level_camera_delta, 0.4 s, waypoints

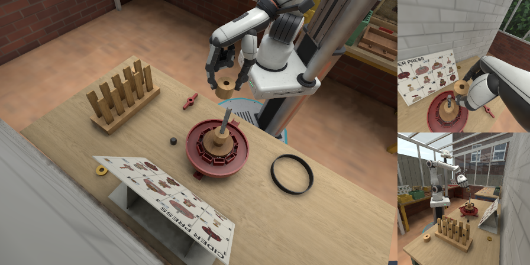R 114 419 438, 1 91 -41, -100 0 -2, 26, tips 21 34 176, 21 100 178, 9 64 90, -14 60 80, -31 59 72. Base. Camera 783, 7 84 54, 100 -8 0

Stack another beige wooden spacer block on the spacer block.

R521516464500500500485t501515497i502486497m500500500r500500500l501500500
